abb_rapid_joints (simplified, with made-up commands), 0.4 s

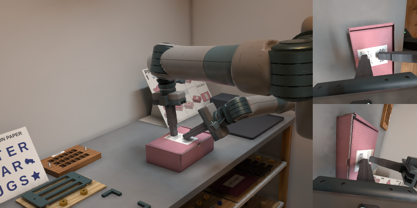R joints 45 32 -78 122 -3 -84 -13, 623 -89 89, 82 8 -56, 56 5 83, 0. L joints 86 -8 -110 44 108 -78 -35, 685 -84 88, -14 -1 -99, -99 -10 14, 0. Torso joints 820. Base. Camera -241 964 646, 66 -69 -30, -73 -69 -4
T_ROB_R: MoveAbsJ [45.0,32.2,-77.9,122.0,-3.3,-83.9,-13.3], v10, fine, tool0;
T_ROB_R: g_MoveTo 0.0;
T_ROB_L: MoveAbsJ [85.7,-7.7,-109.7,43.8,107.8,-78.2,-35.3], v10, fine, tool0;
T_ROB_L: g_MoveTo 0.0;
Set_torso [819.9];
Set_base [0.0,0.0,0.0];

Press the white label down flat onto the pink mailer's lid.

T_ROB_R: MoveAbsJ [42.8,33.0,-78.7,124.6,-4.9,-85.6,-12.7], v80, fine, tool0;
T_ROB_R: g_MoveTo 0.3;
T_ROB_L: MoveAbsJ [85.6,-6.8,-110.0,46.8,107.3,-77.3,-33.3], v30, fine, tool0;
T_ROB_L: g_MoveTo 1.0;
Set_torso [818.6];
Set_base [0.0,-0.1,0.0];
